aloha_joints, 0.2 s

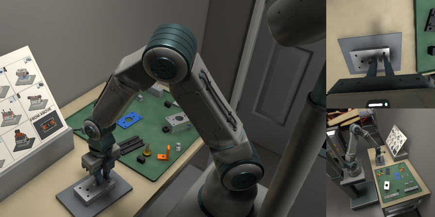R joints -42 28 -24 129 24 28 9, 418 141 57, 0 0 -100, -16 -99 0, 19. Torso joints 505. Base. Camera -101 662 922, 41 -67 -62, -81 -58 8
[-0.736, 0.489, -0.417, 2.245, 0.415, 0.482, 0.154, 0.18, 0.505, 0.000, 0.000, 0.000]

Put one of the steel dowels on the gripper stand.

[-0.736, 0.490, -0.416, 2.242, 0.416, 0.484, 0.155, 0.17, 0.505, 0.000, 0.000, 0.000]
